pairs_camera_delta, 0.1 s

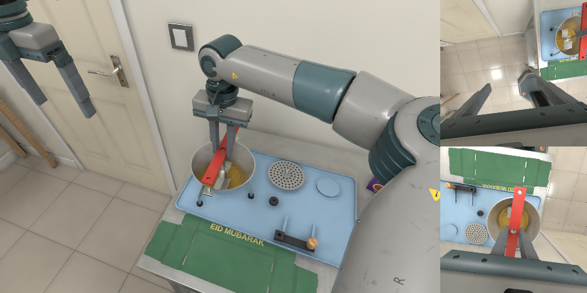R 7 9 634, 1 68 74, -93 -25 25, 28. L -343 -93 515, 2 68 74, 94 24 -24, 128. Base. Camera 666, -2 -67 -74

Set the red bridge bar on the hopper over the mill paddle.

R: position x=+0 y=+5 z=+5 grip=-27 | L: position x=+0 y=+0 z=+0 | base forward=+0 left=+0 turn_left=+0.0
